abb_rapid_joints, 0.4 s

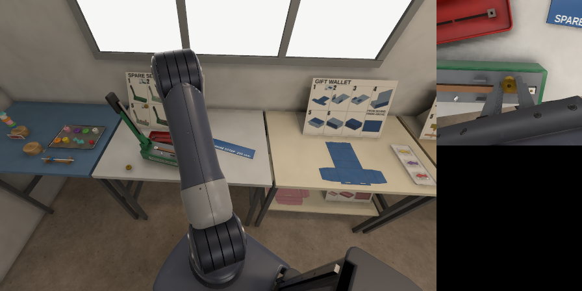R joints 35 52 83 0 45 -165, 457 -281 848, 0 0 -100, -76 -65 0, 25. Torso joints 530. Base. Camera -13 91 1551, 39 -51 -77, -80 -60 0
MoveAbsJ [35.3,52.4,82.7,-0.3,45.0,-165.4], vmax, fine, tool0;
g_MoveTo 24.6;
Set_torso [530.0];
Set_base [0.0,0.0,0.0];

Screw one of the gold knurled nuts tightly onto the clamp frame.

MoveAbsJ [35.3,53.6,82.6,-0.3,43.9,-165.4], vmax, fine, tool0;
g_MoveTo 13.3;
